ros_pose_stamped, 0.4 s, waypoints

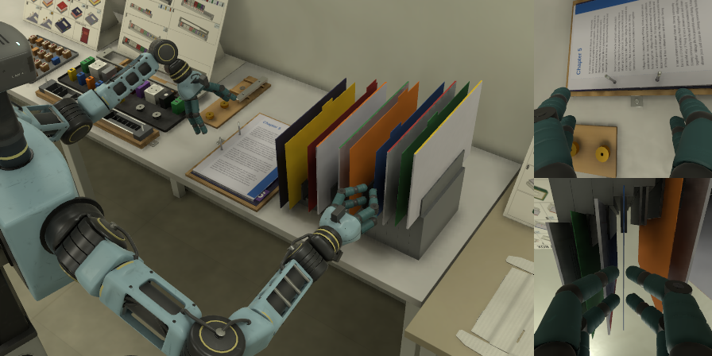R 622 -346 211, 97 24 0, -24 97 1, 6, tips 19 -12 131, 19 11 131, -19 11 131, -19 -12 131. L 634 259 96, 32 -44 -84, -94 -23 -24, 112, tips 19 66 131, 19 -66 131, -19 -66 131, -19 66 131. Base. Camera -123 -1065 1211, 42 61 -67, 79 -62 -7
right_pose: {position: {x: 0.6219, y: -0.3456, z: 0.2111}, orientation: {x: -0.083, y: 0.701, z: 0.087, w: 0.703}}
right_gripper: {position: 0.0063}
right_thumb: {thumb_x: 0.0186, thumb_y: -0.0116, thumb_z: 0.1313}
right_index: {index_x: 0.0186, index_y: 0.0110, index_z: 0.1308}
right_middle: {middle_x: -0.0186, middle_y: 0.0111, middle_z: 0.1310}
right_ring: {ring_x: -0.0186, ring_y: -0.0116, ring_z: 0.1308}
left_pose: {position: {x: 0.6343, y: 0.2587, z: 0.0958}, orientation: {x: 0.735, y: -0.616, z: 0.277, w: 0.068}}
left_gripper: {position: 0.1117}
left_thumb: {thumb_x: 0.0186, thumb_y: 0.0661, thumb_z: 0.1310}
left_index: {index_x: 0.0186, index_y: -0.0661, index_z: 0.1311}
left_middle: {middle_x: -0.0186, middle_y: -0.0660, middle_z: 0.1311}
left_ring: {ring_x: -0.0186, ring_y: 0.0661, ring_z: 0.1310}
base: {forward: 0.0000, left: 0.0000, turn_left: 0.000}

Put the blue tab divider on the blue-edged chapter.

right_pose: {position: {x: 0.6530, y: -0.3381, z: 0.2110}, orientation: {x: -0.082, y: 0.701, z: 0.087, w: 0.703}}
right_gripper: {position: 0.0060}
right_thumb: {thumb_x: 0.0186, thumb_y: -0.0114, thumb_z: 0.1306}
right_index: {index_x: 0.0186, index_y: 0.0112, index_z: 0.1309}
right_middle: {middle_x: -0.0186, middle_y: 0.0113, middle_z: 0.1311}
right_ring: {ring_x: -0.0186, ring_y: -0.0118, ring_z: 0.1309}
left_pose: {position: {x: 0.6346, y: 0.2586, z: 0.0956}, orientation: {x: 0.735, y: -0.615, z: 0.277, w: 0.068}}
base: {forward: 0.0000, left: 0.0001, turn_left: 0.000}
